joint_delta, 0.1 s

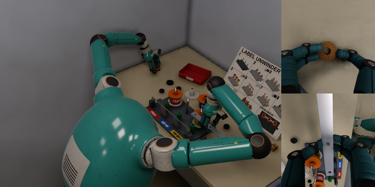R joints 114 67 -59 124 110 -100 -97, 387 -134 1001, 1 0 -100, -100 -5 -1, 17, tips 0 -18 144, 12 16 146, -12 16 145. L joints 95 100 -93 76 -50 51 -152, 548 544 855, 37 -22 -90, -69 -72 -10, 31, tips 0 26 130, 12 -19 131, -12 -26 131. Torso joints 399. Base. Camera -437 -959 2104, 39 68 -63, 86 -51 -2

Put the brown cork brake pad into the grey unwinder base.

R501500500500501500500485t500534480i500471486m500472486 L500500500499501500499484t500495497i500502498m500506498 B500500500
